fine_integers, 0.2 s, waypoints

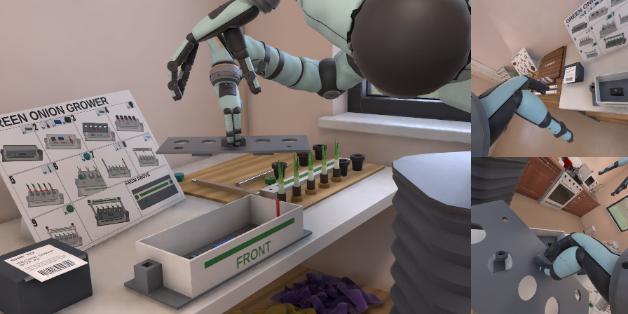R 431 -243 187, -1 -8 -100, 6 99 -8, 6, tips 13 30 104, 19 49 105, 6 48 104. L 458 115 335, 0 0 -100, -100 0 0, 81, tips 13 10 103, 18 -89 104, 3 -90 105. Base. Camera 454 818 421, -2 -97 -25, -100 3 -5
43057,-24336,18688,-995,-31317,1227,619,1298,2977,10352,1931,4880,10459,581,4832,10365,45780,11454,33456,22220,-22199,-39,8060,1269,1032,10331,1784,-8904,10426,347,-8954,10525,0,0,0

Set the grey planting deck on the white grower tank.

43238,-20640,18726,1467,-31427,1282,0,1687,5668,8956,1726,3580,9880,433,3835,9874,45744,11446,33449,22212,-22200,-21,8060,1269,1032,10331,1784,-8904,10426,347,-8954,10525,10,-11,4
